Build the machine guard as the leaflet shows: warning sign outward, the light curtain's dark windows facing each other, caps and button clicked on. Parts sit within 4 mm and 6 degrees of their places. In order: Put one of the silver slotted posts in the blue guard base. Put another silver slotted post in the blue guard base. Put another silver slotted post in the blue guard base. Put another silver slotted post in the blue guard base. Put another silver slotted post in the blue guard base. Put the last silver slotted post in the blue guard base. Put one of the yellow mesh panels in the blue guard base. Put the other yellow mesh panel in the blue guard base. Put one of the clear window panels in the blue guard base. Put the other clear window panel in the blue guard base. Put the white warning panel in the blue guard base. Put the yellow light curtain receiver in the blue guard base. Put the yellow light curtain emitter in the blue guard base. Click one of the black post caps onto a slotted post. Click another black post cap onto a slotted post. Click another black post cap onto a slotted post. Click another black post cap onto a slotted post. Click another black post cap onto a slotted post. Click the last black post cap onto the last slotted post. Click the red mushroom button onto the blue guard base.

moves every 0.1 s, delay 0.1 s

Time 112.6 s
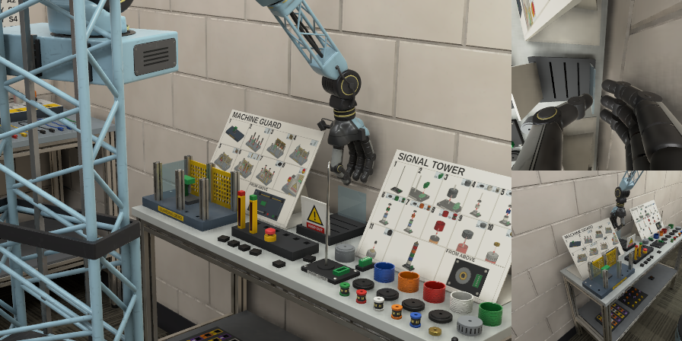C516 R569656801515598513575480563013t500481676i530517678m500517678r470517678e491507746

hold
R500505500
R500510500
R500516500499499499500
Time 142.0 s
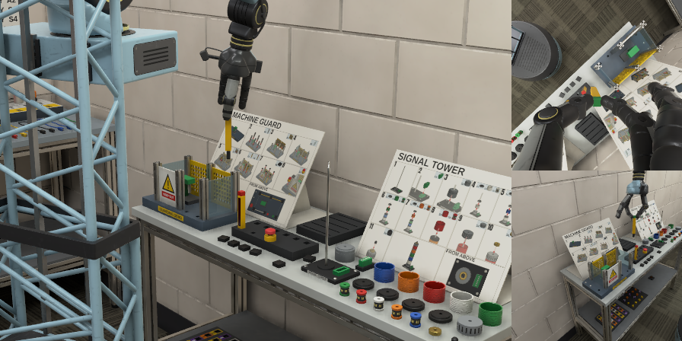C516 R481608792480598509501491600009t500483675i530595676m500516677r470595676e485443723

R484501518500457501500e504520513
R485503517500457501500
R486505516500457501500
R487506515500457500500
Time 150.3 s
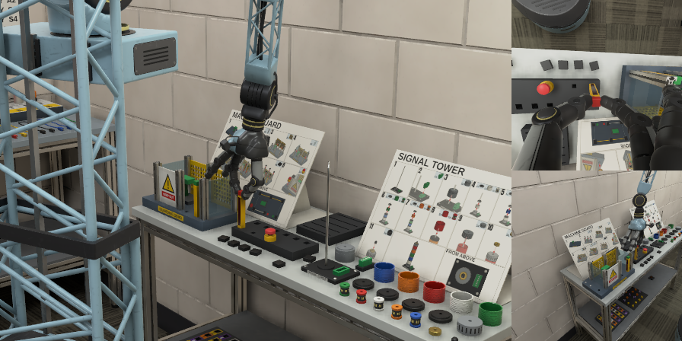C516 R491661782484599505437485577009t500482675i530613666m500514677r470612667e503487733

Ri500492505r500492505
Ri500492505r500492505
R500500499
R500496499i500492505
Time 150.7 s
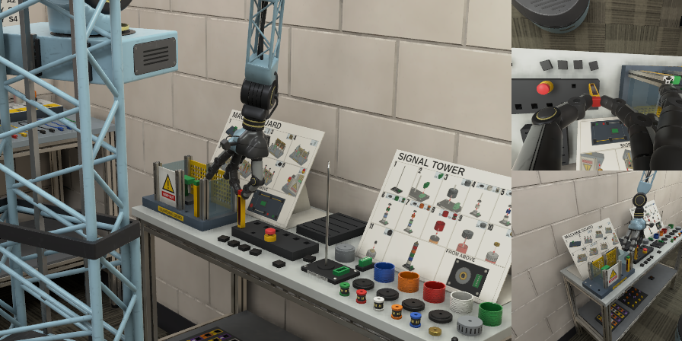C516 R491661782483598506437485576009t500482674i530610669m500514677r470603673e504487732

R500491500
R500484500i500493504
R500477501500499499500
R496472500500497500500
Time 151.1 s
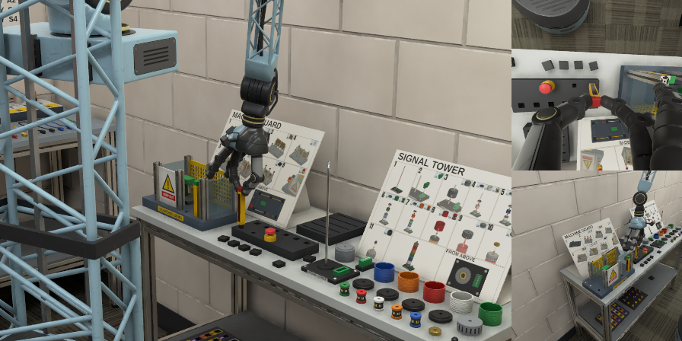C516 R491656781484598506437485576009t500482674i530601674m500514677r470600675e503481731

R490471498500494500500i500497501
R480471496499488500500
R470471496499482500500
R460473498499474500500i500496501
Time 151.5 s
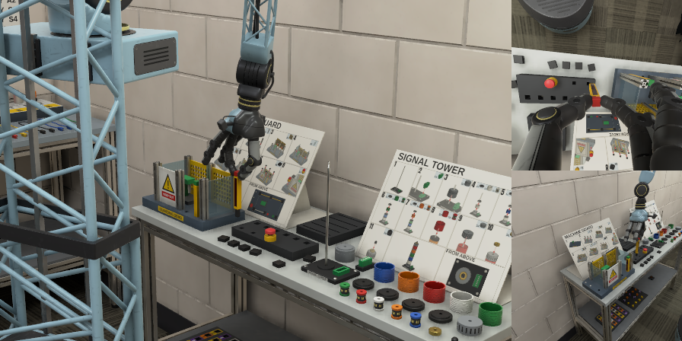C516 R487646781484599504430485570009t500482674i530598675m500514677r470600675e500472730

R454475502499467499500
R451478510499462499500
R451481517499459499500
R455486527499458500500
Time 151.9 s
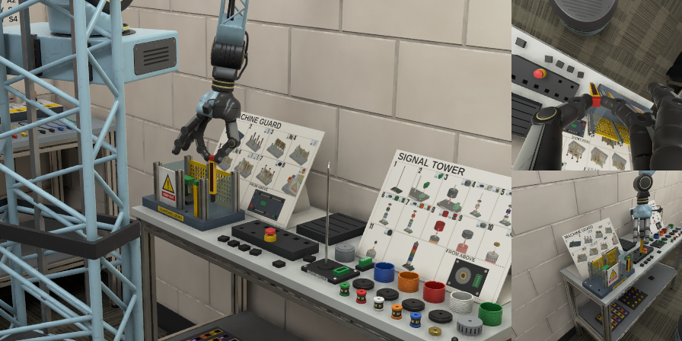C516 R469635781485599497406487533009t500482674i530594676m500514677r470600675e491463734

R462491535500458499500
R470498541500460499500
R476505544500463499500
R484516542500470500500
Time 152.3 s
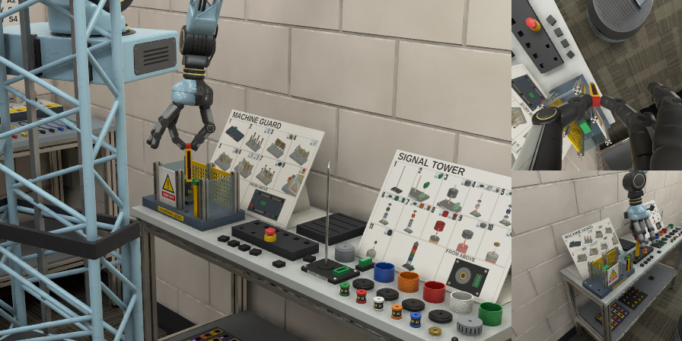C516 R453631795491599489404489473009t500482674i530594676m500514677r470600675e482467741

R490525537501476500500
R494530526501484500500
R496531516501490499500
R498526508
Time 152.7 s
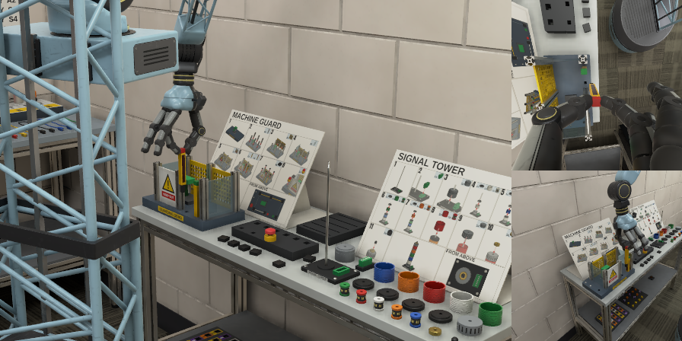C516 R448640810496599486421488440009t500482674i530594676m500514677r470600675e478484750

R500518503
R501509500
R500503499501500500500
R500500499
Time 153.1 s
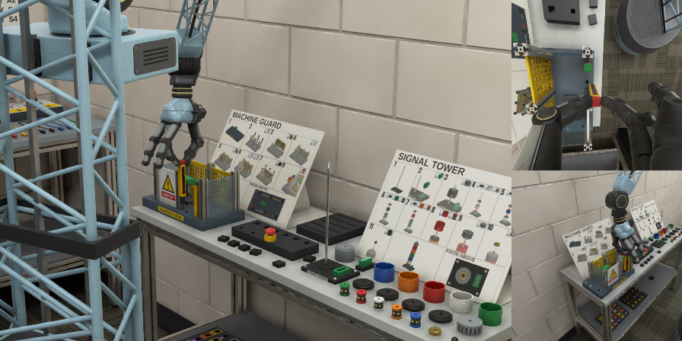C516 R447648812498599486423489437009t500482674i530594676m500514677r470600675e476491753

hold
hold
hold
R503504502
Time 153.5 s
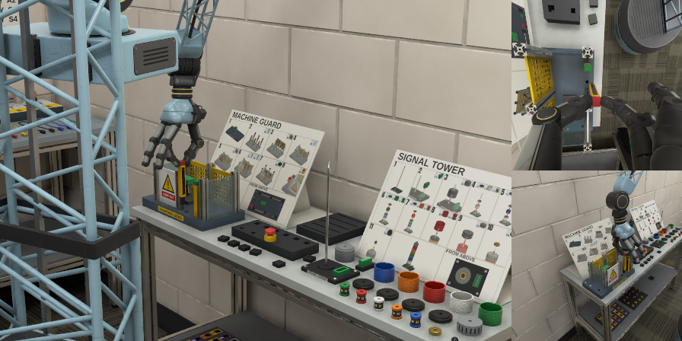C516 R447648812498599487423490437009t500482674i530594676m500514677r470600675e476491752

R505509504
R507513505
R506513504
R504512502
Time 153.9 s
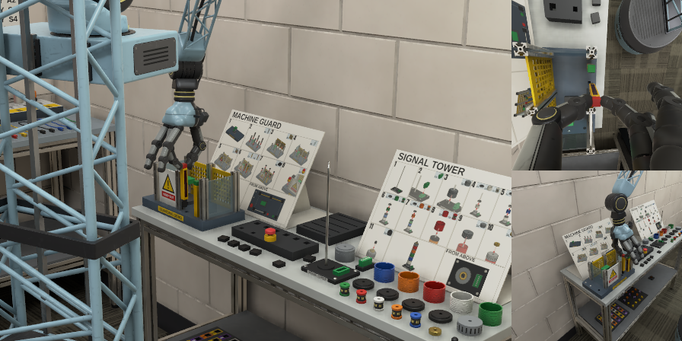C516 R449651813498599487423490437009t500482674i530594676m500514677r470600675e476494753

R501511501
R500512500m500468483
R500513500
R500512500
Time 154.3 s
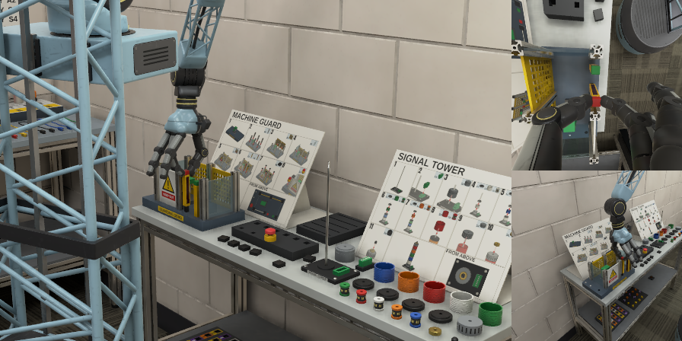C516 R450657814497599487423489437009t500482674i530594676m500514677r470600675e476499754

R500510500
R500506500
hold
hold
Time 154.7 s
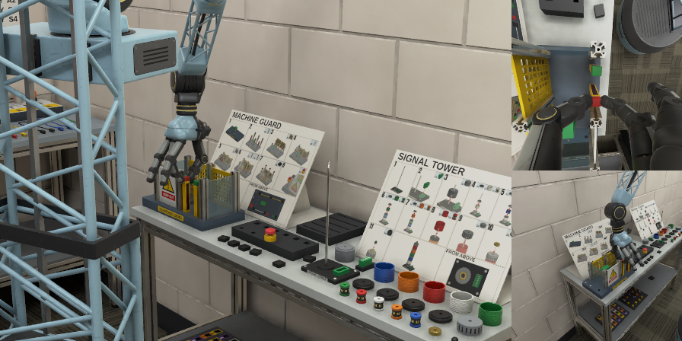C516 R450661814497599487423490437009t500482674i530594676m500514677r470600675e475503754

Rt500516493m500475488
R500499499t500506498m500491497
Rt500499500m500500501
Rm500501500
Rt500499500
